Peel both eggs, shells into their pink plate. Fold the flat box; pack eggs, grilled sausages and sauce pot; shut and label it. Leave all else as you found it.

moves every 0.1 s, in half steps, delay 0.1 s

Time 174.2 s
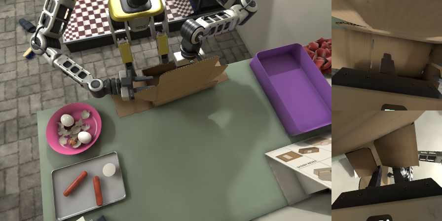C569 R494654340598507518483487598029e384645374 L531656351504597477403499476000e586618410

L568456540481550499500
L569456540481552499500
L569454540481552499500
L563458536482548501500
L539474522488530500500
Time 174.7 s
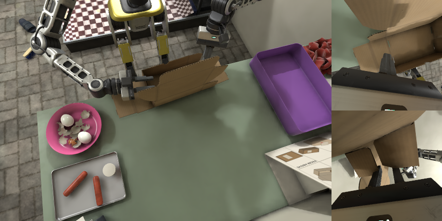C569 R494654340598507518483487598029e384645374 L547645361492592463402499518000e599613433

hold
L501502497
hold
L502502499
hold
L517510489498516501500
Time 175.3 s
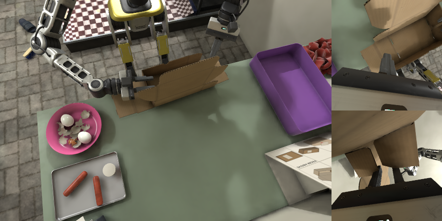C569 R494654340598507518483487598029e384645374 L552641364487590459405500531000e601611442

L542522473496542505500
L561532462494562506500
L568532458492568507500
L562538455492566507500
L551548452492562507500
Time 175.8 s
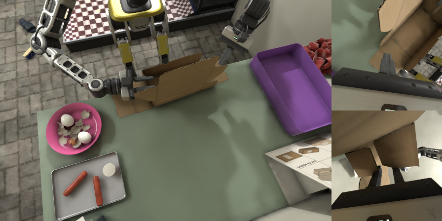C569 R494654340598507518483487598029e384645374 L563647358469588464423499564000e601613444

L531560444493552504500
L508570439495540503500
L473564442494526506500
L436542453492514511500e476526456
L427522479493500513500e492518493
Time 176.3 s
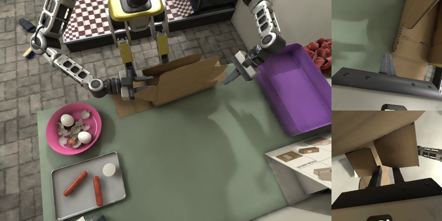C569 R494654340598507518483487598029e384645374 L566662342449583477458500591000e594623426

L446508514496488509500
L467502536497476504500
L471500539498468501500
L468502533500460500500
L463504527500456500500
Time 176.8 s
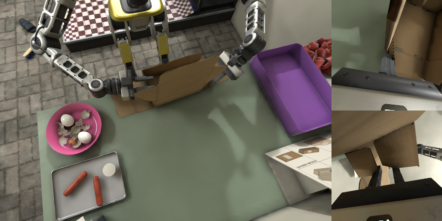C569 R494654340598507518483487598029e384645374 L554663347450579464442501581000e598623438

L459504520501458502500
L455502509501464502500
L452500496501472502500
L449500487501480502500
L474500503502498499500
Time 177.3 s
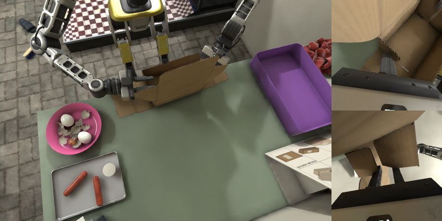C569 R494654340598507518483487598029e384645374 L543664351464579450419500558000e598624439

L514500538504524498500
L544500567505542497500
L554500578505548497500
L553500580503550496500
L551498581503552496500
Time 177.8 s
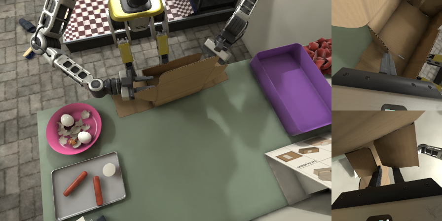C569 R494654340598507518483487598029e384645374 L549663364455581463438500578000e601617452

L537498585504544495500
L512498585504530498500
L484500579502516499500
L462502569
L443506538
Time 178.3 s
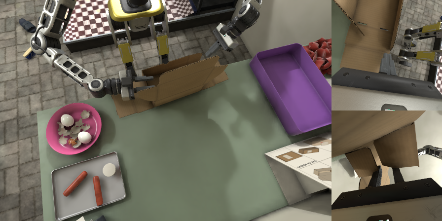C569 R494654340598507518483487598029e384645374 L552663386448583478462501593000e602607467

L429510491
L442508456
L476502444e501534436
L503500443e498524446
L509500441
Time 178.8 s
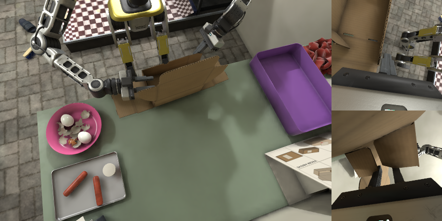C569 R494654340598507518483487598029e384645374 L541664381448583479462500593000e602615455

L498502442
L485502444
L470502453
L458500461
L478500473
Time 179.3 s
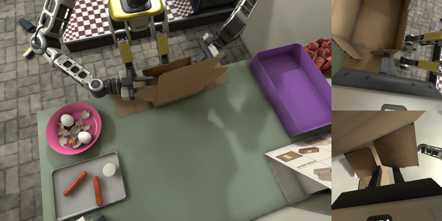C569 R494654340598507518483487598029e384645374 L537664368448583479462500593000e599622441

L525500484
L565502494
L579502498
L578502501
L575500504
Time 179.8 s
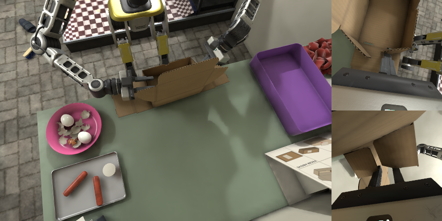C569 R494654340598507518483487598029e384645374 L548664365448583479462500593000e600620445

L557500505
L529500503
hold
hold
hold
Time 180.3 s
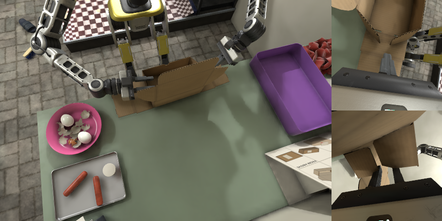C569 R494654340598507518483487598029e384645374 L557664366448583479462500593000e601618448

hold
hold
L500504496
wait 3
L501502497500500500540
L501500497500500500540
L499500498502500499540
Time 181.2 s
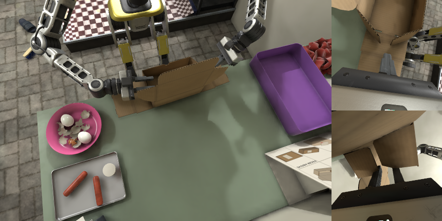C569 R494654340598507518483487598029e384645374 L557664365448583478462500593021e601619447

L499500498502500499540
L499502498500500500540
L502502499501500502521
hold
L501502497500500500500
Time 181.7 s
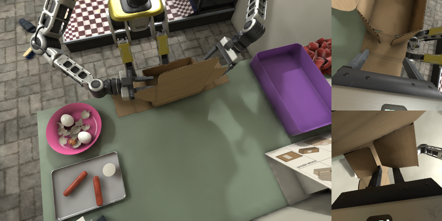C569 R494654340598507518483487598029e384645374 L557664366448583479462500593096e601619447

L487502489498500501500
L464502472497502504500e494508469
L447500461498502505500
L439500460
L436502467501502502500
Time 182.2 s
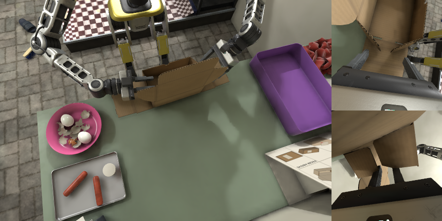C569 R494654340598507518483487598029e384645374 L549664360446581478463500593096e599622439

L434500470
L435500474
L439500476498500501500
L442500477
L449502478
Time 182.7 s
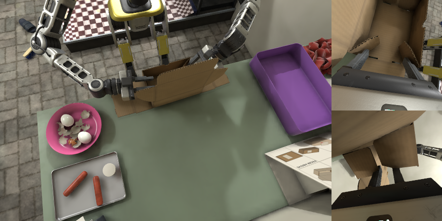C569 R494654340598507518483487598029e384645374 L533664353445581479464500593096e594626428

L481500490
L531500511
L569498526
L582498533e527476558
L581496531e524474556
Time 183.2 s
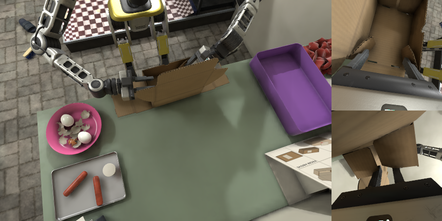C569 R494654340598507518483487598029e384645374 L537663355445581479464500593096e597624434

L581496531e519478556
L564496525e512482539
L532500512
hold
hold
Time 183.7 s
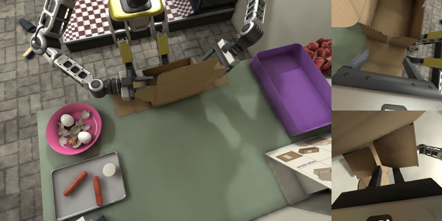C569 R494654340598507518483487598029e384645374 L552662361445581479464500593096e600620442

hold
hold
Le497508499
Le493524499
Le490536499
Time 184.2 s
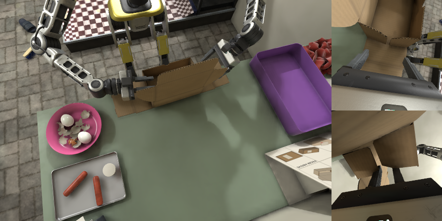C569 R494654340598507518483487598029e384645374 L552662361445581479464500593096e599622442

L499502498e487540498
Le485542497
Le482542496
Le479546495
Le477546492
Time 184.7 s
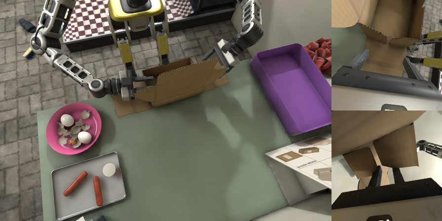C569 R494654340598507518483487598029e384645374 L552662361445581479464500593096e596631442

Le474548489
Le471548489
L501502497500500500464e466548487
L500498513505488513500e474540510
L501492536513472532500e489528551
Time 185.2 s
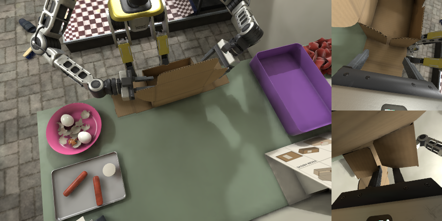C569 R494654340598507518483487598029e384645374 L552662361444580478463500593067e587645441

L503488551515460544500
L504484553518458549500
L505482552518458549500
L505482552516458550500
L508484553516458550500
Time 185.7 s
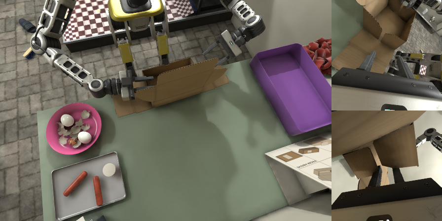C569 R494654340598507518483487598029e384645374 L553659373427560467441470575060e586648459

L508486553516458550500
L511492549518458549500
L513502541518458549500
L516524530516458550500
L518548520516458550500
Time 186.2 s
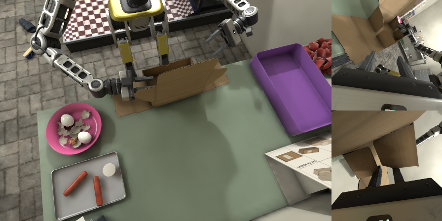C569 R494654340598507518483487598029e384645374 L557656387425530441441429539060e569655487

L518564513518458549500
L519570510518458549500
L520572512516458550500
L521572514517458548500
L517576511516462541500
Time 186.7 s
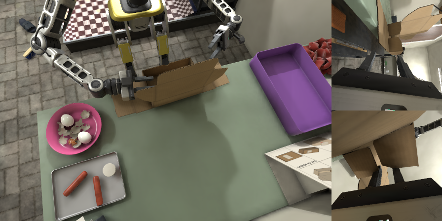C569 R494654340598507518483487598029e384645374 L562673391444510418472404508060e548661495

L513586507511470533500
L506570485507482521500
L499532457
L496504438
L497494436
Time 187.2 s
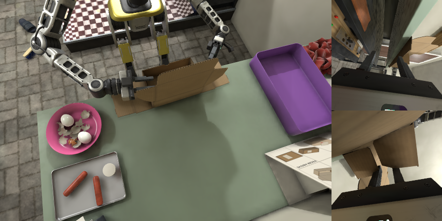C569 R494654340598507518483487598029e384645374 L564688387459506409492400497060e542666489

L503478455
L511454483
L513440500501500497500
L506436499503500494500
L498438492504500491500
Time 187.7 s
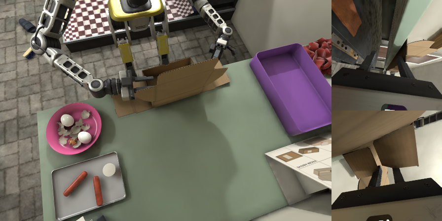C569 R494654340598507518483487598029e384645374 L565679380459507409491400497060e546666488

L493438488503500489500
L492454490502500492500
hold
hold
L500502496500500500500
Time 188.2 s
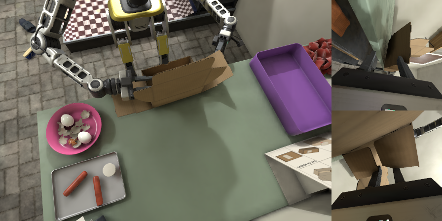C569 R494654340598507518483486598030e384645374 L564667379460512409484402494060e552662492

hold
L498500496
L493488492503502494500
L486468483509506484500
L478456473512508475500
L475452470512508475500
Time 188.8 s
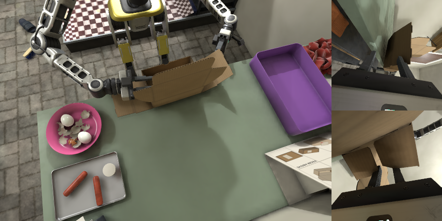C569 R494654340598507518483486598031e384645374 L562662376458519411476403491060e560659491

L471454468513506477500
L470458466511506478500
L465462462510506481500
L463466461511506483500
L460472460512508484500
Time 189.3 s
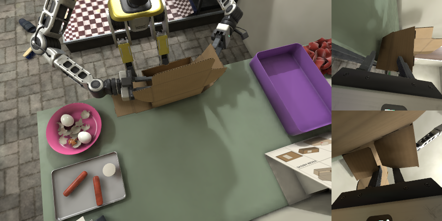C569 R494654340598507518483487598029e384645374 L553651368458536416456411484060e578650481

L457478459512508484500
L455486459510506485500
L455498459508504486500
L454510457509502479500
L457520455512500468500
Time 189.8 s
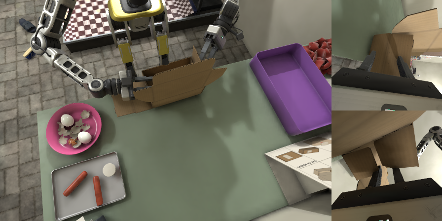C569 R494654340598507518483487598029e384645374 L542647357460549423443421479060e585650460

L466524464516500459500
L479526478520500453500
L487524489522500452500
L492524493522500452500
L495526496521502450500
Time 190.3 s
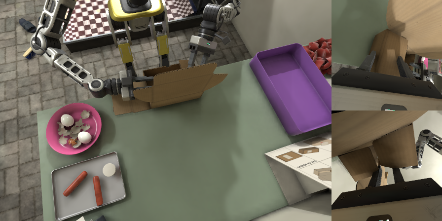C569 R494654340598507518483487598029e384645374 L535652351485571431417453469060e583649435

L497526495521502450500
L498520496516500462500
hold
hold
L499508498504502498480
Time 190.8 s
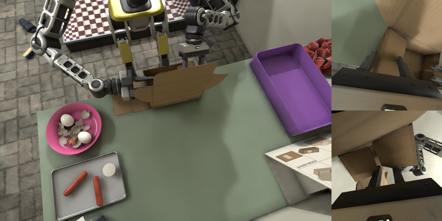C569 R494654340598507518483487598029e384645374 L535656350509579440408484465060e579647423

L503516489507506492500
L507524480507510487500
L507532476507512485500
L509534479507510485500
L506534485506508490500
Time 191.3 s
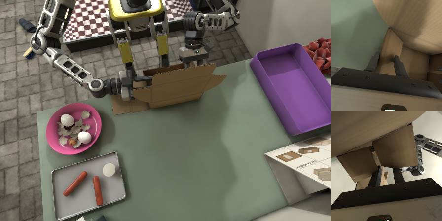C569 R494654340598507518483486598030e384645374 L536659348513580442405494470041e578646421

L505534493503504494500
L504526495
hold
hold
hold
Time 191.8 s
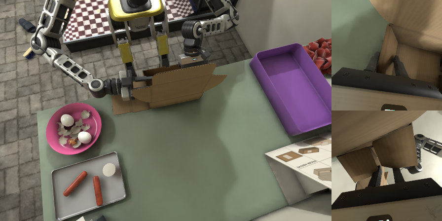C569 R494654340598507518483486598030e384645374 L537665345516581443404500473040e578647422

L513506502504500486492
L523508505507500476500
L518504504506500481500
hold
hold
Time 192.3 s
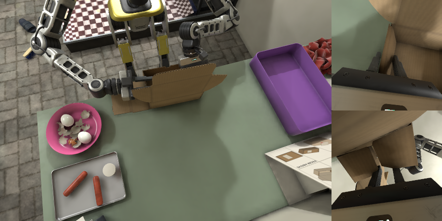C569 R494654340598507518483486598030e384645374 L539666346524580445404511474034e578646420

hold
hold
L512504500502498499466
L513504502
L514502501503498496500
L512508500
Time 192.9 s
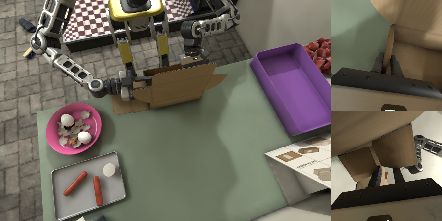C569 R494654339598507518483486598030e384645374 L540665347523580445404509474017e579646421

hold
hold
L505510497503496501497
L505514497501496506500
L504514498500496504500
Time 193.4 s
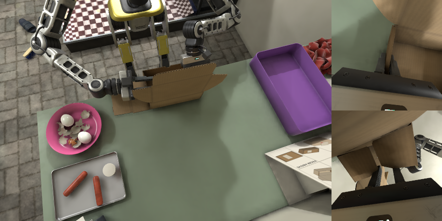C569 R494654339598507518483487598030e384645374 L541665347519580444403505475011e580646423

L504516498501496502496
L504520498502498504509
L504524498500498504500
L504520498
L504516498
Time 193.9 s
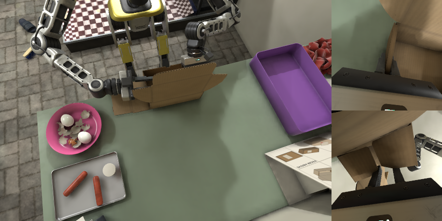C569 R494654339598507518483486598030e384645374 L540667347515581443403500474010e580647425

L504520500
L504522500
L504522500
hold
hold
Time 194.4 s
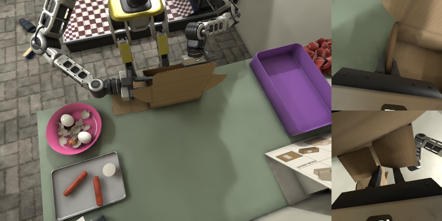C569 R494654339598507517484486598030e384645374 L540668347515581444403500474010e580647426

L504520498
hold
R498512501 L504516498499498498490
R501498502 L504508498
R503480501 L504504498
R503460501e492474486
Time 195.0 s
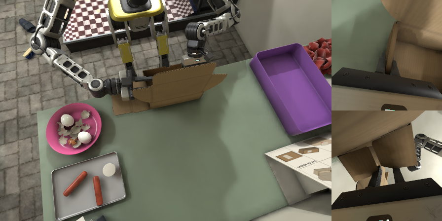C569 R494654340598508518484486598030e383644374 L540668347515582444404500474009e580647425

R484464495496498509500
R451488493487496523500 L502504499
R425508488482494533500 L501504502
R418514488481494536500 L499504507
R419514485482494537500 L496504514497498499500
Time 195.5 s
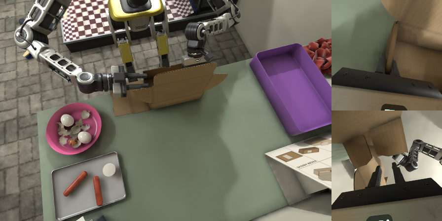C569 R483650338595527519483492598030e373630373 L541668347516581444404500473009e580647426

R417514486480494538500 L493504517
R434510488484496529500 L493506517500498500500
R467504493 L495506516
L495506516500498500500
R502502499501498502500 L493506517
